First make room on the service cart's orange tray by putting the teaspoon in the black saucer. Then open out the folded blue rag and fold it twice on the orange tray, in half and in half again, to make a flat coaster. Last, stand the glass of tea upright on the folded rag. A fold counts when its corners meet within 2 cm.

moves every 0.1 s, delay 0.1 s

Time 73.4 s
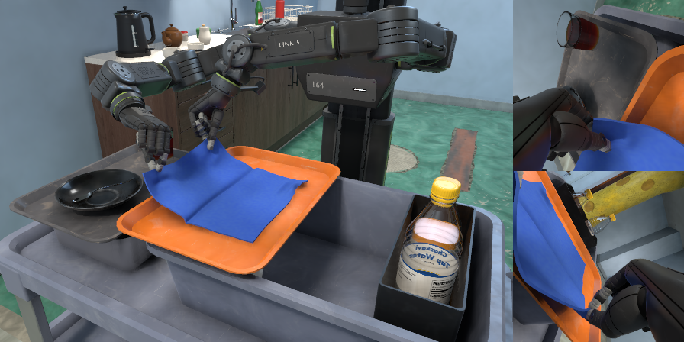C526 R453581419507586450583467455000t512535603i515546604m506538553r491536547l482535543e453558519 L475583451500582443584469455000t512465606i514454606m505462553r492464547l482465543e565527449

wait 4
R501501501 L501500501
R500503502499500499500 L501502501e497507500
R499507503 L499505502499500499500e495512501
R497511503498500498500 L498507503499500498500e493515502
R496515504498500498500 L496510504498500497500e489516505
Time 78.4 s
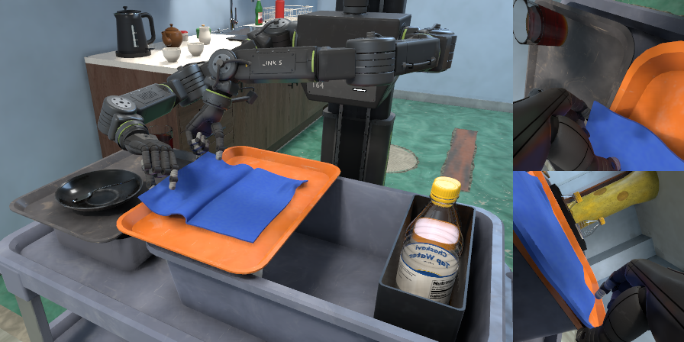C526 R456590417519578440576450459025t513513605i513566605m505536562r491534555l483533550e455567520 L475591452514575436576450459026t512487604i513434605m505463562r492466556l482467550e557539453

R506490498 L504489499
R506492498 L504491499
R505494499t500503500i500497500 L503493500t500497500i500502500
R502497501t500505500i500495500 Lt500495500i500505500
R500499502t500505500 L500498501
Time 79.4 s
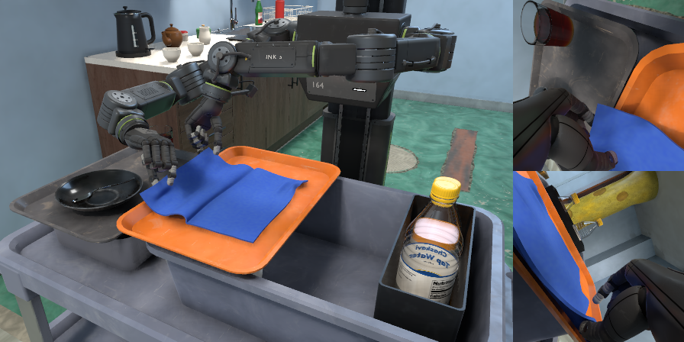C526 R457588417519578440576450459012t513522605i513557605m505536562r491534555l483533550e455567520 L474589452514575436576450459014t513479604i513442605m505463562r492466556l482467550e557538454

R498501503i500495500 L498501502t500496500i500504500
R498501503t500504500i500495500 L498501502t500496500i500504500
R498501503t500505500i500495500 L498502503t500496500i500504500
R499501503t499505500i500495500 Lt500496500i500504500
R499501503t499505500i500494500 L499501502t500496500i500504500
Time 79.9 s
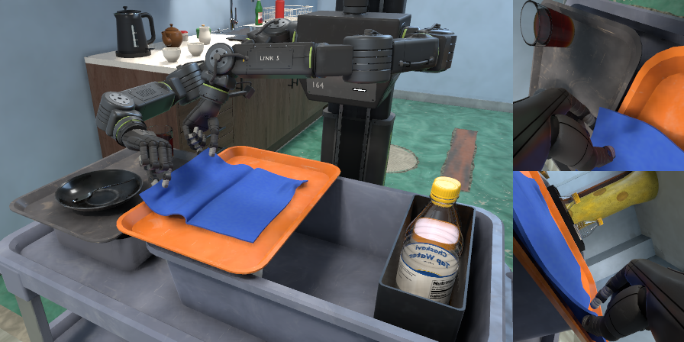C526 R455589417519578440576450459001t513529605i513549606m505536562r491534555l483533550e455567520 L473590453514575436576450459005t513473604i513448605m505463562r492466556l482467550e555539455

R499501503t500505500i501494500 L498501502t500496500i501504500
R498501502t500505500i501494499 L498501502t500496500i501505500
Rt500506499i501493498 L499501502t500496500i501505500
Rt500508499i501493498 Lt500496500i500505500
Rt500507499i500496499 Lt500496500i500505500
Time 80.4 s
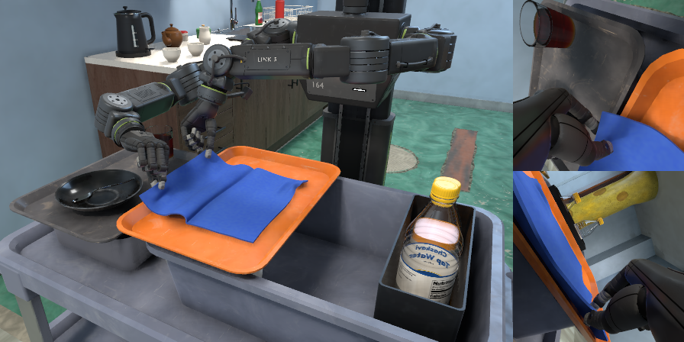C526 R454590418519578440576450459000t512532606i514546606m505536562r491534555l483533550e455567520 L472590453514575436576450459000t513468605i514454606m505463562r492466556l482467550e555539456

R502499501t501513495i502487495m501500499r500500499l500500499 Lt500495500i501506499
Rt502522491i504478490m501500497r500500497l500500498 Lt500493500i501507498
Rt503527488i505473487 Lt500492498i501507498
Rm500500497r500500498l501500498 Lt502484494i503516494m500500498r500500498l500500498
Rt503526488m500500497r500500498l501500498 Lt503474489i505525488m500500497
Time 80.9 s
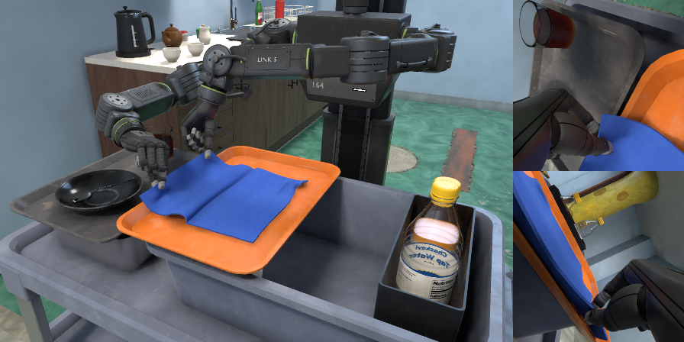C526 R454590418519578440576450459000t512533605i514545606m506536560r491533553l482533548e455567520 L472590453514575436576450459000t512468606i514456606m505463562r492466556l482467550e554539456

Rr500500498 Lt503471487i505526486r500500497l501500498
Rm500500497r500500498l500500498 Lm500500497l501499498
Rr500500498l500500498 Lr500500498
Rm500500497r500500498 Li505526486m500500497r500500498l500500498
Rr500501498l500501498 Lr500500498l500500498
Rm500501498 Lm500500497r500500498
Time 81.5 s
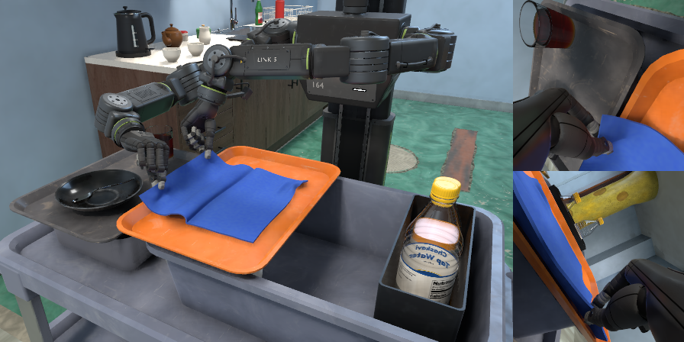C526 R454590418519578440576450459000t513533606i514545606m506537554r492533549l482533545e455567520 L472590453514575436576450459000t513468606i514457606m505463557r492466551l482466546e554539456

Rr500501499 Lr500500498l500500498
Rr500501499l500501499 Lm500500498r500500498
Lm500499498r500499498l500499498
Rr500501499
Rl500501500
Rr500501499 Lr499499499
hold
Lr500499499
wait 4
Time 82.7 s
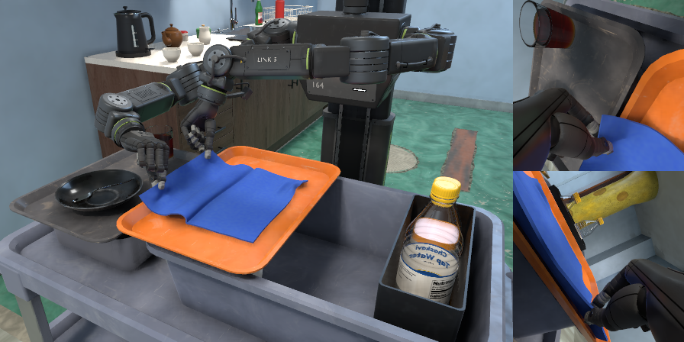C526 R454590418519578440576450459000t512533605i514545606m506538553r492536547l482535543e455567520 L472590453514575436576450459000t512468606i514457606m505462553r492464547l482465543e554539456

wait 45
R502495501501500501500 L502496500500500501500
R502490501502500502500 L504492499501500503500
R502482501503499504500 L506484498503500505500
R503476501504499506500 L509478496504500507500
R505471499505499507500e497478496 L513474494505500509500
R508469497505500508500e496474494 L516472492505500510500
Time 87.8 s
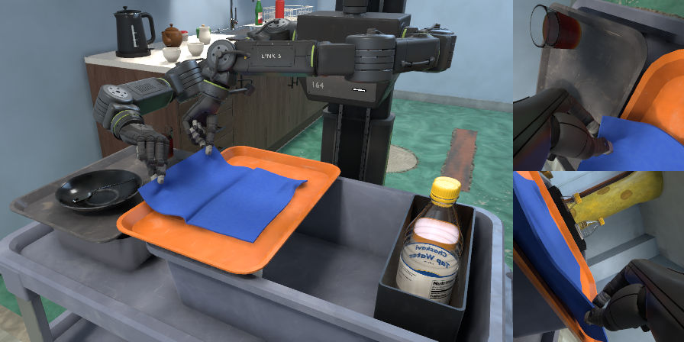C526 R454585418516581443579455458000t512533606i514545606m506538553r492536547l482535543e454563520 L473586453510578438579456457000t512468606i514457606m505462553r492464547l482465543e559537451

R516468493505500509500 L520471490506500511500
R522470490505500509500 L522473488506500511500e533491477
R527473487505500510500 L525476487506500510500
R530476486505500510500 L526478487506500510500
R531479485505500510500 L528481486506500510500
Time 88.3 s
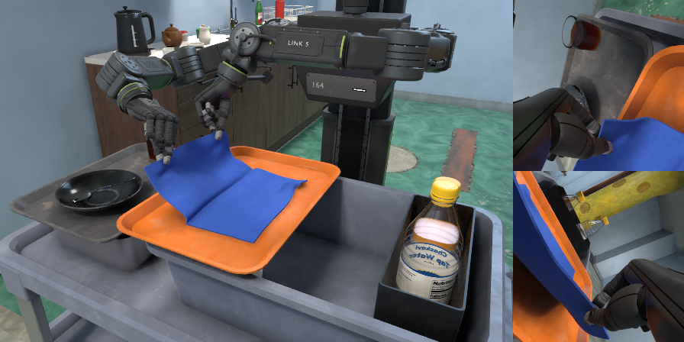C526 R460575415507585448583466455000t512533606i514545606m506538553r492536547l482535543e453555517 L480577449499582443584470455000t512468606i514457606m505462553r492464547l482465543e570534444

R533481484505500509500 L530484485506500510500
R533487484505500509500 L531488484506500511500
R534491483505500509500 L532493484506500511500
R535496483505500510500 L532497484506500511500
R535499483505500510500 L532500483506500510500
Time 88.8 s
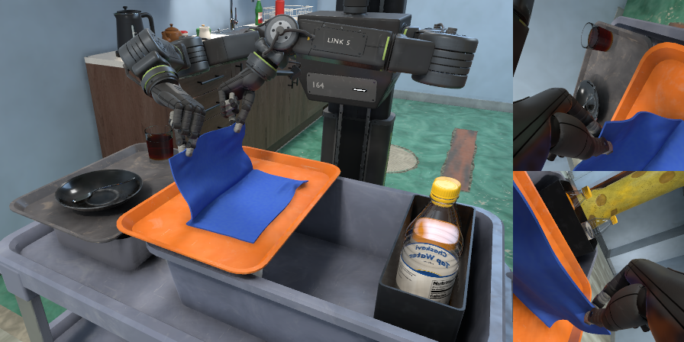C526 R471569409496589455586481454000t512533606i514544606m506538553r492536547l482535543e458548510 L490571443486585450587486453000t512467606i514457606m505462553r492464547l482465543e587536436

R535501483505500509500 L532502483506500510500
R534503484505500509500e525486477 L532504484506500510500
R533507484504500509500 L531508484506500510500
R532512485504500509500 L530512485506500510500
R530517486504500508500 L528516486506500510500
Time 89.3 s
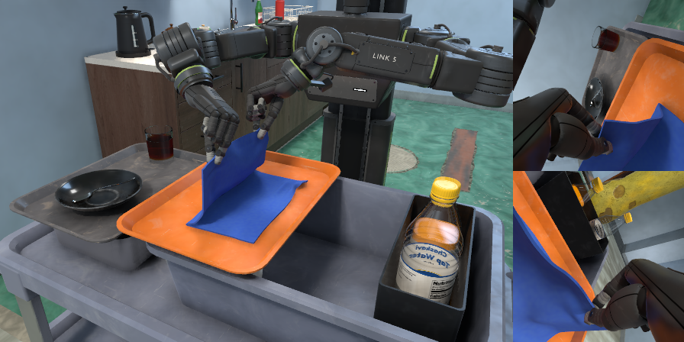C526 R486570401483591461588497453000t512533606i514544606m506538553r492536547l482535543e468542499 L503572436473586457588504452000t512467606i514457605m505462553r492464547l482465543e609545432

R528520486504500508500 L526519487506500510500
R526524488504500508500 L524522488506500510500
R524526489504500507500 L522525489506500510500e534519506
R521528491503500507500 L519527490505499510500e529519507
R517529493503500507500 L516528492505499510500
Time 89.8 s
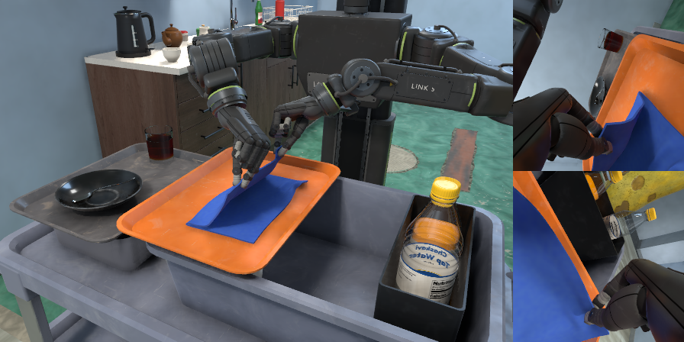C526 R495578396474591466588508453000t512533606i514544606m506538553r492536547l482535543e477543493 L512579432462585464586519453000t512467606i514457605m505462553r492464547l482465543e622552433

R513529495502500506500 L512526494505500509500
R510528497502500505500 L509524496504500508500
R507522499502500504500 L506518497503500506500
R505515501 L503513499502500504500
R502508502
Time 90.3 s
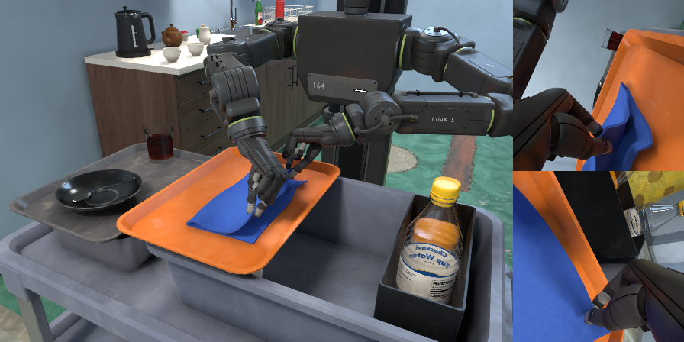C526 R500590393467590470587516454000t512533606i514544606m506538553r492536547l482535543e485547489 L517589429452582469583532455000t512467606i514457605m505462553r492464547l482465543e630559436

hold
R500501502
L500500501
hold
hold
hold
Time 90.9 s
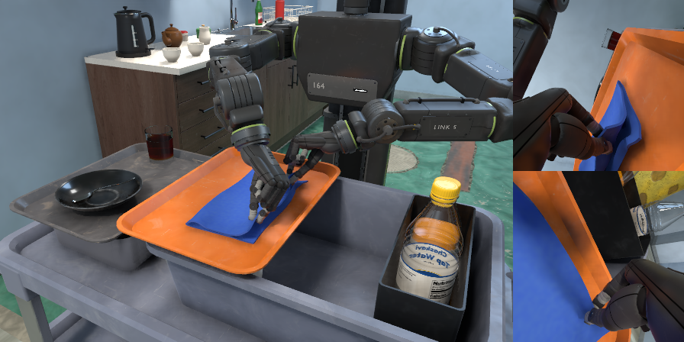C526 R501592393466589470587517454000t512533606i514544606m506538553r492536547l482535543e486548489 L517591428450581470583534455000t512467606i514457605m505462553r492464547l482465543e631560437

hold
R499499503 L499499503
R498499503 L498499503
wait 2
L499499502
hold
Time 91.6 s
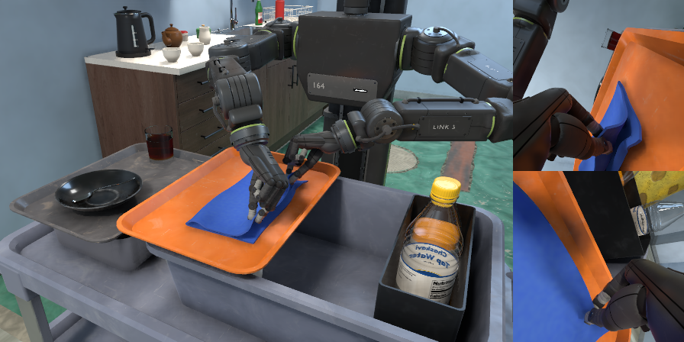C526 R500592394466589470587517454000t512533606i514544606m506538553r492536547l482535543e485548489 L517591429450581470583534455000t512467606i514457605m505462553r492464547l482465543e631560437

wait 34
R501499502499500499500 L501500501499500498500
R502500501499501498500t502521491i503480491m500500501r500500501 L503500500497500495500t503478491i504520490m500500501r500500501l500500501
R503500500498501497500t501504497i501497498m500499505r500499503l500500502 L504500499496500493500t502495497i501503498m500501504r500500503l501502502
R504500500498502496500t500488499i498515500m500500505r500498507l501498506 L505499498495500492500t501512499i499485500m500501507r500502506l501501504
R504499500498501496500t500485499i498518499m500499507r500499504l501498506 L505499498496500492500t501516499i499482500m500500505r500501504l500501503
R504499500498501495500t500484500i498517499m500500505 L505499498496499491500t500516499i498481499m500500505l500501502
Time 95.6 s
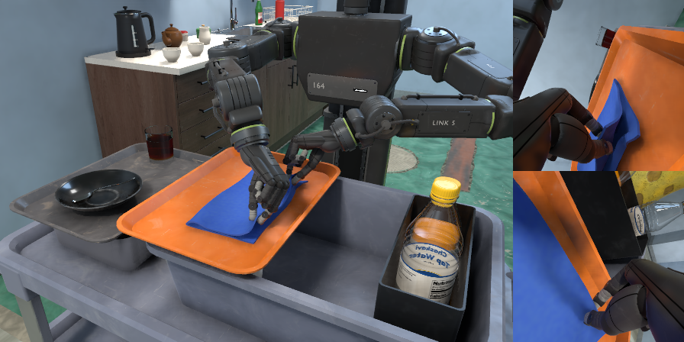C526 R501592393468590469587514453000t513531605i514547606m506537557r492535550l482534545e485548489 L518592428455583467585527454000t512469605i514454605m505463557r492465550l482467545e630559436

R504499500498501496500t500492500i499507500m500500502r500500502l500499502 L505500499495499491500t500508500i499492500r500500502l500500501
R504499500498502496500i500501500m500500501 L505500499495500491500l500500501
R504500500498502496500 L505499499495500492500i500501500m500500501l500500501
R504500500498501496500t500501500r500500502 L505499499496500492500t500499500i500501500r500500502l500500501
R503500500499501497500 L504499499l500500501
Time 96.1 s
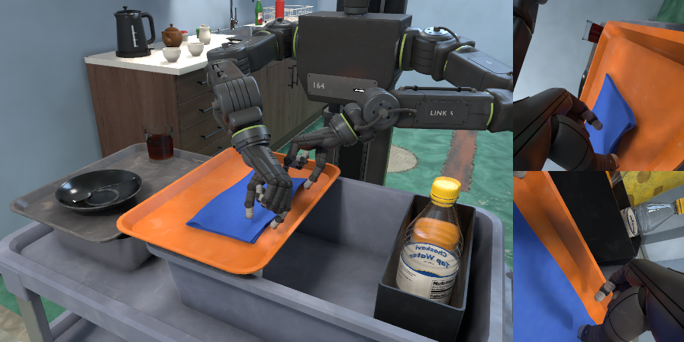C526 R503592392473591468586508450020t513516605i513562605m506536562r492534554l482532550e484550489 L521592427466586461587513453020t513484605i513438605m505463562r492466554l482467548e629555435

Ll500500501
L501500501l500500501
L500500502499500499500
Ll501500501
hold
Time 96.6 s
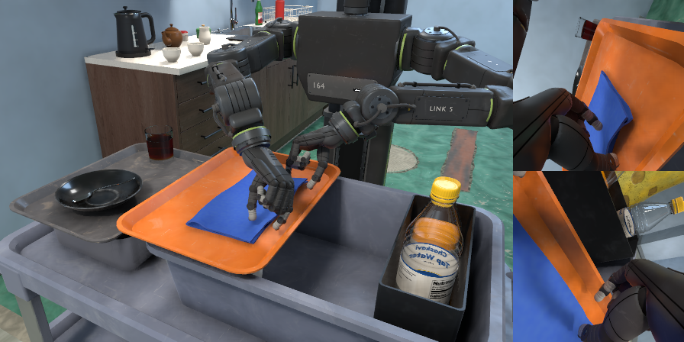C526 R504592392475591468586506450019t513517605i513562605m506536562r492534556l482532550e485550489 L522592426470586460588509453020t513483605i513438605m505463562r492466555l482467549e629555435

hold
R499497502500503499500 L500499501t500501500
R497495502501507498500e500494499
R495492501502512498500
R493490501503517497500
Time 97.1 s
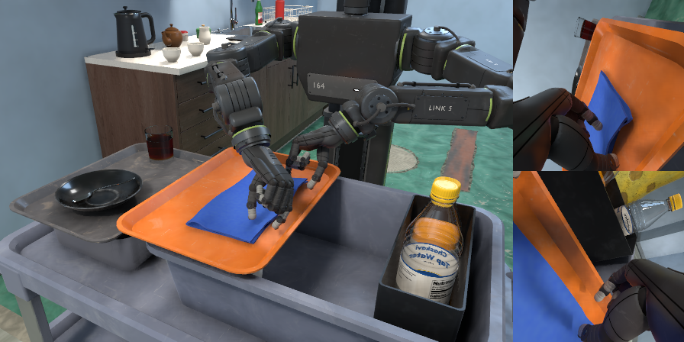C526 R503591392474592470583505445019t513517605i513562605m506536562r492534556l482532550e484549489 L522592426470586459588509453020t513484605i513438605m505463562r492466555l483467550e628555435

R491488501503520497500
R490488501503522496500 L499499502
R489490501503523495500 L494498505499500498500
R490492501503524495500 L488497508497500495500
R490495502502524494500 L485498510496500494500
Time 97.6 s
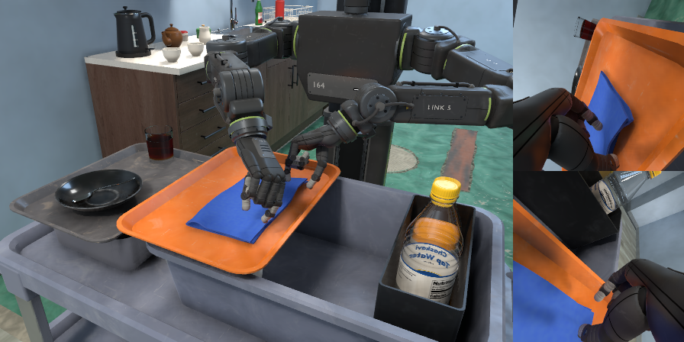C526 R500588392473595482564504423019t513517605i513562605m506536562r492534556l482532550e484545489 L520592427471586459588507453020t512484605i513438605m505463562r492466555l483467550e626554435

R491496502502524494500 L484499510496500494500
R490497502501523494500 L487502509
R490498502501523494500e502494499 L490505508
R490499502501523494500e502495499 L494507506
R490500502501524494500e503494500 L497507504
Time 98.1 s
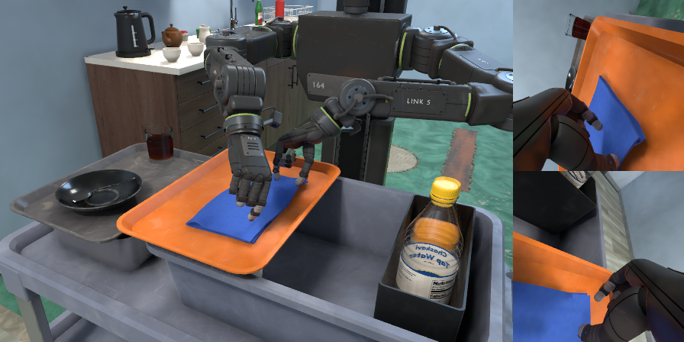C526 R496587392476597492539502408019t513517605i513562605m506536562r492534556l482532550e483543490 L516592430476586456588500453020t512484605i513438605m505463562r492466555l483467550e620554433

R490499502501524494500 L498507503
R490500502501524494500 L499507502
R490500503501523493500 L500505502
R489500503501523493500
R490500503501523493500
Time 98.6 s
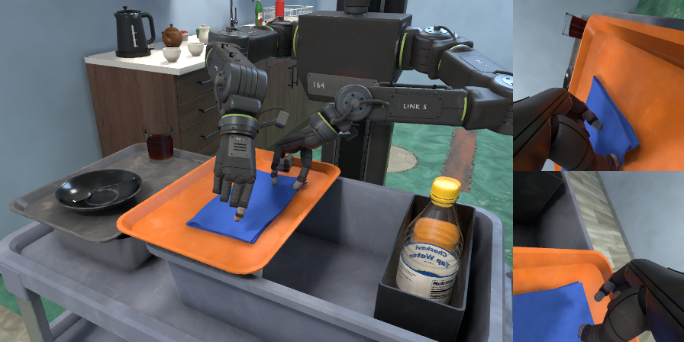C526 R492587393485599501504502400019t513517605i513562605m506536562r492534556l482532550e484541489 L515595430476586456588501453020t512484604i513438605m505463562r492466555l483467550e619555434

R491501502501524494500 Lt501500500
R492503502501524494500
R493505502500524495500
R495508502499522495500
R497509502499521496500 Lt502500500
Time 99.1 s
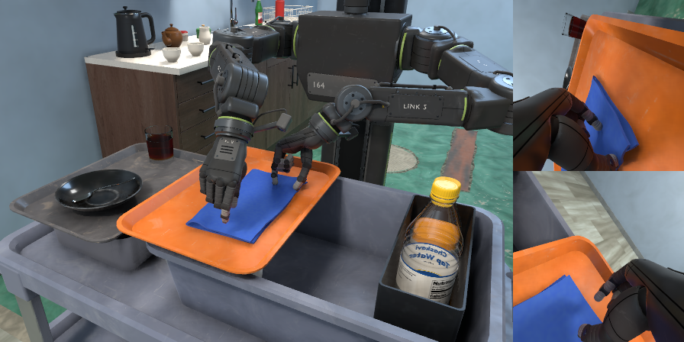C526 R489589393494600505475504403019t513517605i513562605m506536562r492534556l482532550e486541488 L515595430476586456588500453020t512483604i512438605m505463562r492466555l483467550e619555434

R499508502499517497500
R500506502499513498500
R500504502
hold
hold
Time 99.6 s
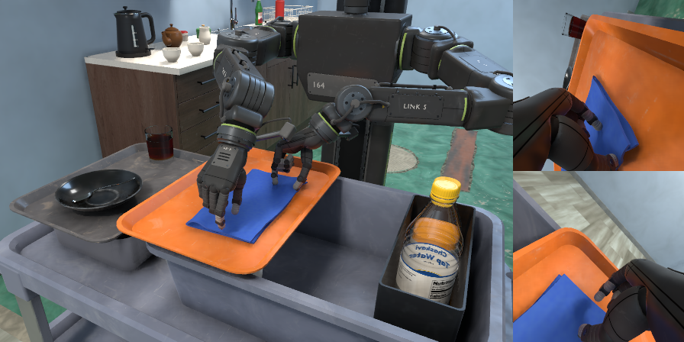C526 R489592393499600505457504410019t513517605i513562605m506536562r492534556l482532550e489542487 L515595430476586456588500453020t512483604i512438605m505463562r492466555l483467550e619555434

hold
Lt502500501
Lt503500501
Rt500499500
R499500501
R498502499
R498503498
R498503497 Lt503501500
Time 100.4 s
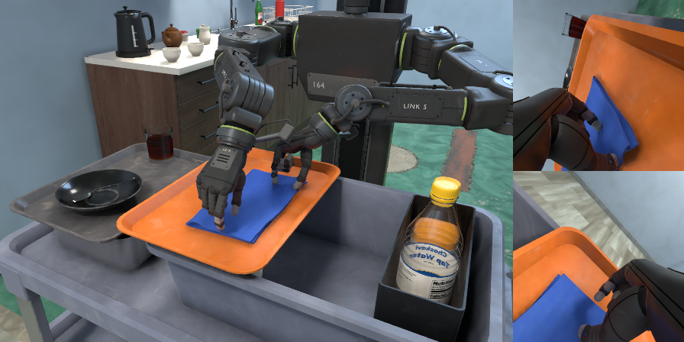C526 R488593392499600505456504410020t513517605i513562605m506536562r492534556l482532550e490543487 L515595430476586456588500453020t512483605i512438605m505463562r492466555l483467550e619555434

R498504498
R498504499
R499505501 Lt503501500
R500505502
R500505502
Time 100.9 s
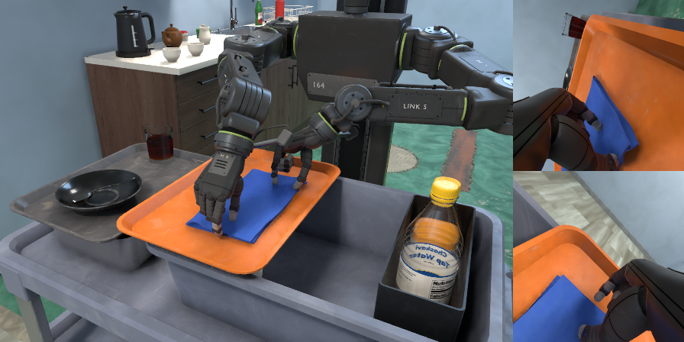C526 R488594391499600505456504410020t513516605i513562605m506536562r492534556l482532550e493544486 L515595430476586456588500453020t512483605i513438605m505463562r492466555l483467550e619555434

R500504502
R500504502
R500505502 Lt503500500
R500499502 L500500501i501501500
hold
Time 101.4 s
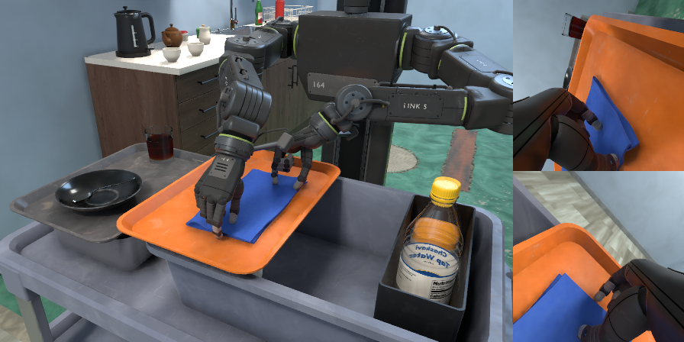C526 R488595391499600505456504410020t512516604i513562605m506536562r492534556l482532550e493545486 L515595430476586456588500453020t513484605i513438605m505463562r492466555l483467550e619555434

Li500501500
Li499500500
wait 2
R500500503
Rt500502500i500498500 Lt502500500
Rt501506499i501495499r500500499
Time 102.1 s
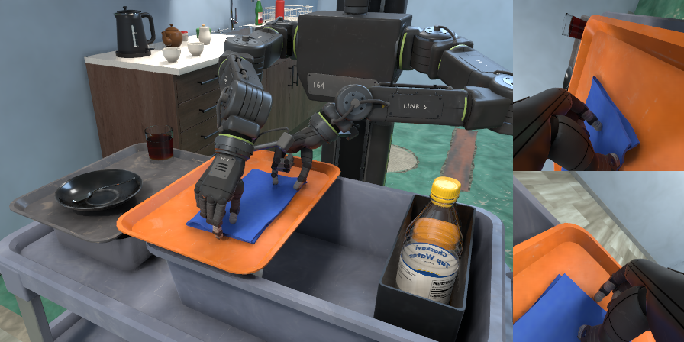C526 R488595391499600505456504410020t512517604i513561605m506536562r492534556l482532550e493545486 L515595430476586456588500453020t513484604i512438605m505463562r492466555l483467550e619555434

R501501504t501513498i501489498m500500498r500500497l500500498
Rt502520495i502482495m500500497l501500498
R501500504t502521493i502482494r500500497l501500498 Lt501500500
R501500504t501517494i502486495m500500497l501500498
R502500505t501511496i502491497r500500498
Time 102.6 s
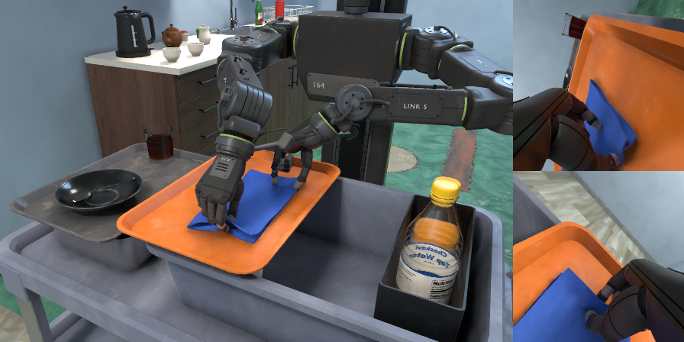C526 R488596392499600505456504410000t514532601i514546602m506536558r492534552l483532547e491545486 L515595430476586456588500453020t513484604i512438605m505463562r492466555l483467550e619555434

Rt501512496m500500497r499500498l500500498
R501500505i501490497r499500498l500500498
R501500505t501513496i501489496m500500497r500500498
R502500505t500514495i501488495r500501498l500501498
Ri502487495m500501498
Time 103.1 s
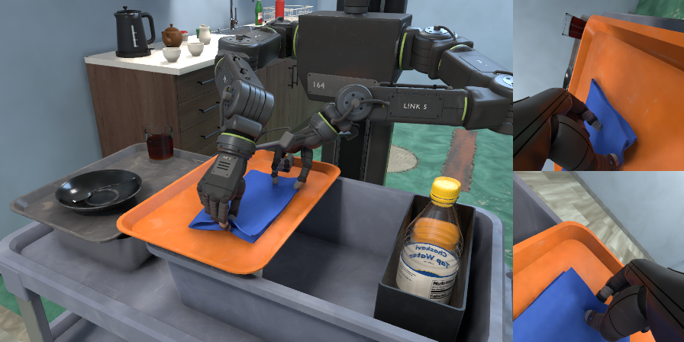C526 R489595393499600505456504410000t514533603i515546603m506536554r492534549l482533544e489545487 L515595430476586456588500453020t513484604i512438605m505463562r492466555l483467550e619555434

R501500504t500512496i501489496r500501498
Rt500509497i500491497m500501499l500501499
R500501503t500507498i500494498r500501499
R500501503t501504499i501496499
Rt501505499i501495499l500501500
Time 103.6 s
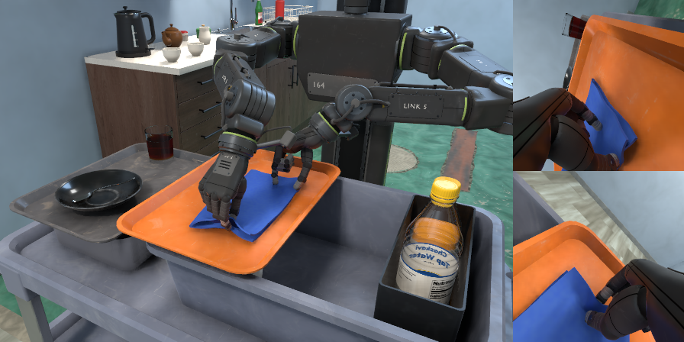C526 R489595393499600505456504410000t513533603i514546604m506538553r492535547l482534543e488544487 L515595430476586456588500453020t513484604i512438605m505463562r492466555l483467550e619555434

Rt501512495i502488495m500500501r500500501
Rt502518492i503483492
Rr500501500
Rm500500499
hold
Rt502518492
hold
Rr499500499 Lt501500501
Ri503483492
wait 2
Lt501500500
hold
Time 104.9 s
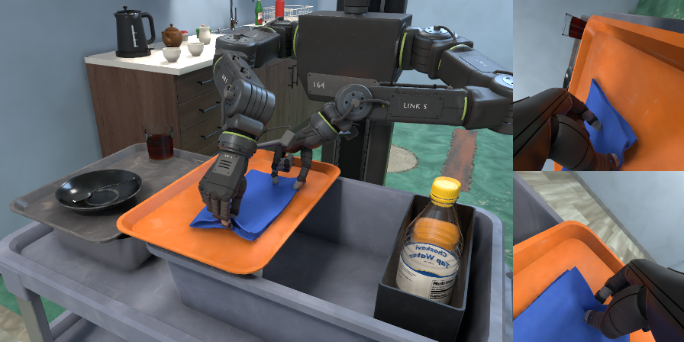C526 R489595394499600505456504410000t514533603i515546604m506538553r491536547l482535543e488544488 L515595430476586456588500453020t512483604i512438605m505463562r492466555l483467550e619555434

hold
hold
hold
Lt500500499
hold
Lt501500499
hold
hold
hold
Lt501500501
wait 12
Lt502501500
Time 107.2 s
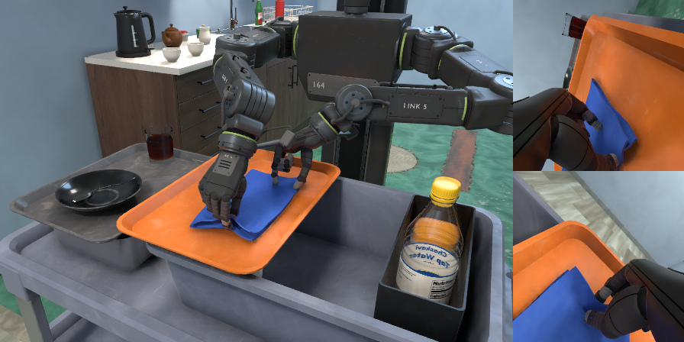C526 R489595394499600505456504410000t514533603i515546604m506538553r491536547l482535543e488544488 L515595430476586456588500453020t513483605i512438605m505463562r492466555l483467550e619555434

R500499502
R501494503
R501488504
R502482506498500500500
R503479508497501501500 Lt501500500
R504479510495501502500
R505482510495500503500
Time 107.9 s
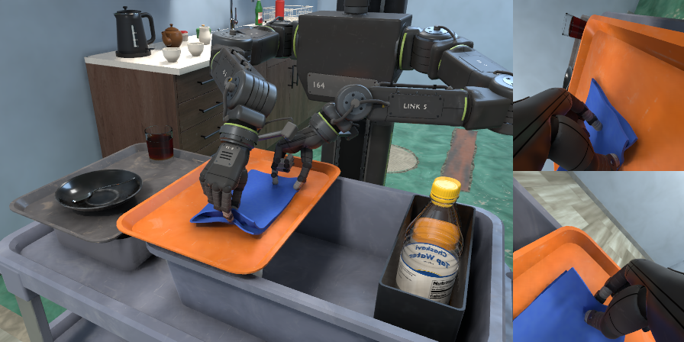C526 R490590395498600503456502410000t514533603i515545604m506538553r491536547l482535543e483541490 L515595430476586456588500453020t513484604i512438605m505463562r492466555l483467550e619555434

R503487508496500502500
hold
hold
hold
R500499501
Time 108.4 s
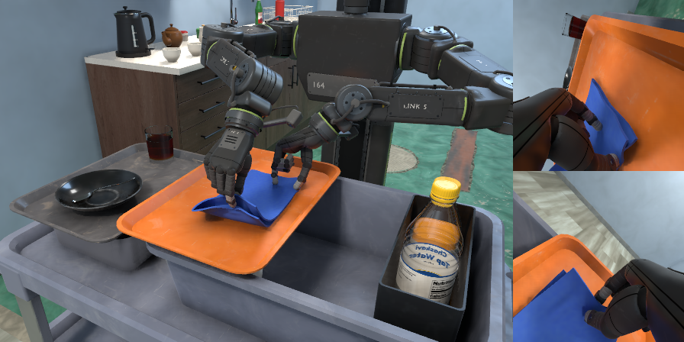C526 R491586397496600499456497410000t514533603i515545604m506538553r491536547l482535543e480539491 L515595430476586456588500453020t513484604i512438605m505463562r492466555l483467550e619555434

hold
hold
hold
hold
hold
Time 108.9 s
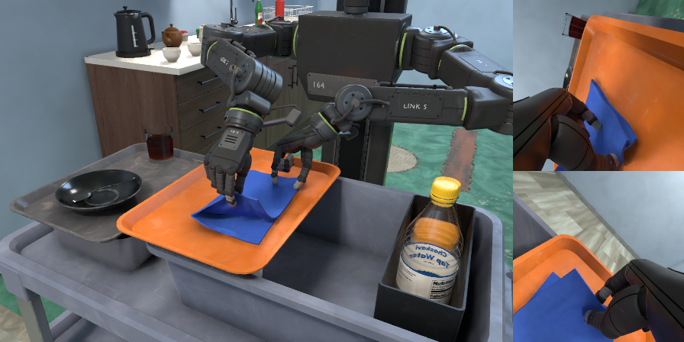C526 R491586397496600499456497410000t513533603i515545604m506538553r491536547l482535543e480539491 L515595430476586456588500453020t513483605i512438605m505463562r492466555l483467550e619555434

Lt501500501
hold
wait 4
Lt501501500
Lt501501499
hold
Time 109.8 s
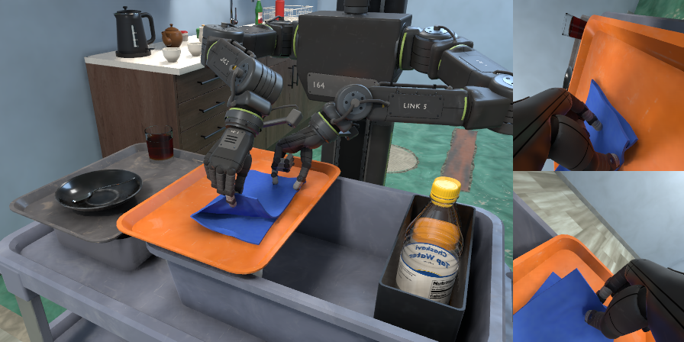C526 R491586397496600499456497410000t513533603i515545604m506538553r491536547l482535543e480539491 L515595430476586456588500453020t513483605i512438605m505463562r492466555l483467550e619555434

hold
hold
hold
hold
hold
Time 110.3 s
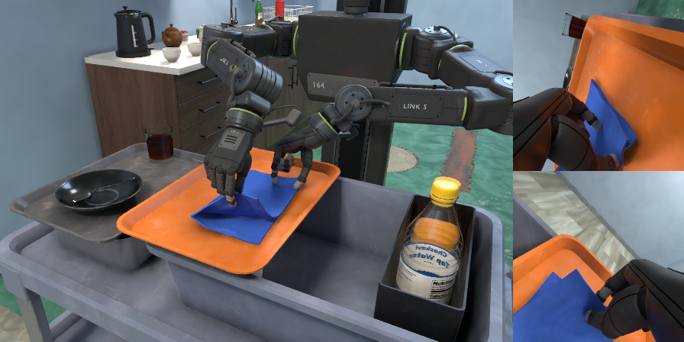C526 R491586397496600499456497410000t513533603i515545604m506538553r491536547l482535543e480539491 L515595430476586456588500453020t513484604i512438605m505463562r492466555l483467550e619555434

hold
Lt501500501
hold
hold
hold
Lt501500500
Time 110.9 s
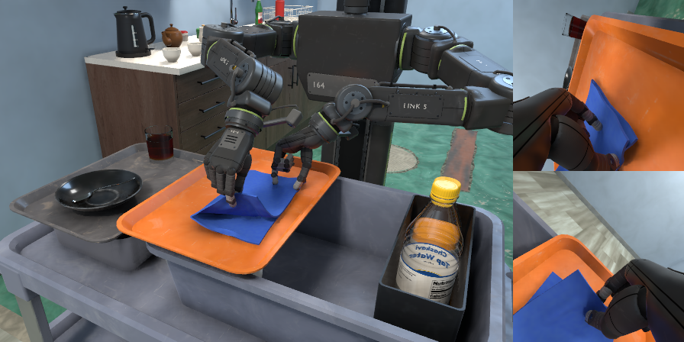C526 R491586397496600499456497410000t513533603i516545604m506538553r491536547l482535543e480539491 L515595430476586456588500453020t513483605i512438605m505463562r492466555l483467550e619555434

hold
hold
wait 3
Rt503518492
hold
hold
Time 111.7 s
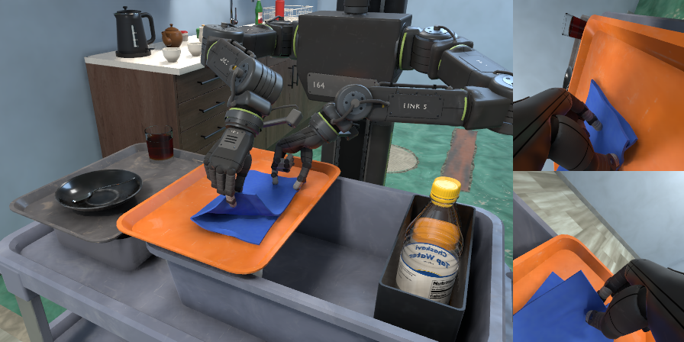C526 R491586397496600499456497410000t512533603i516545604m506538553r491536547l482535543e480539491 L515595430476586456588500453020t513483605i512438605m505463562r492466555l483467550e619555434

hold
hold
hold
hold
hold
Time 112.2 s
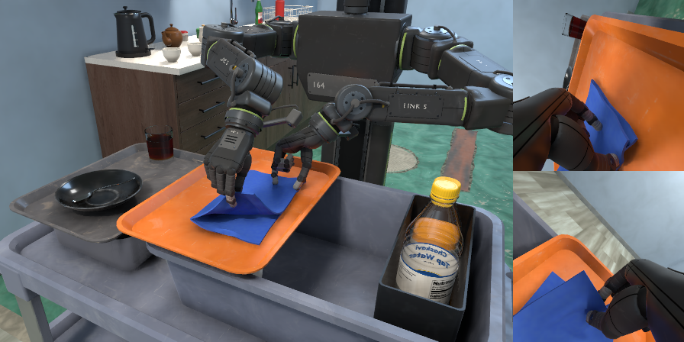C526 R491586397496600499456497410000t512534603i516545604m506538553r491536547l482535543e480539491 L515595430476586456588500453020t513483605i512438605m505463562r492466555l483467550e619555434

hold
hold
Lt501501499
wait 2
Lt501500500
R500501501
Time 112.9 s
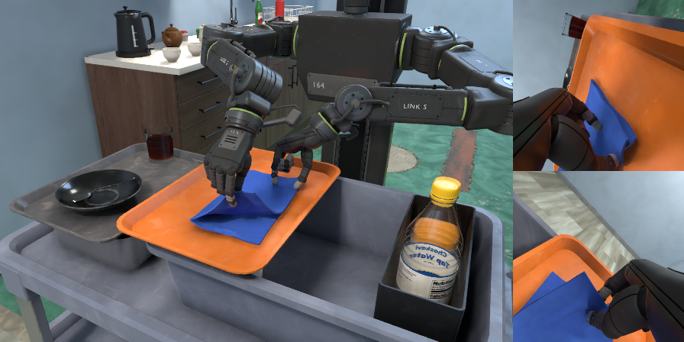C526 R491586397496600499456497410000t511534603i516545604m506538553r491536547l482535543e480539491 L515595430476586456588500453021t513484604i512438605m505463562r492466555l483467550e619555434

R499508499502500499500 Lt501500501
R499514497503500499500 Li501500500
R499519496504500498500
R499517497504500499500t504516493i501485493
R500512499t503503498i499497498m500499503r500500501l500500501
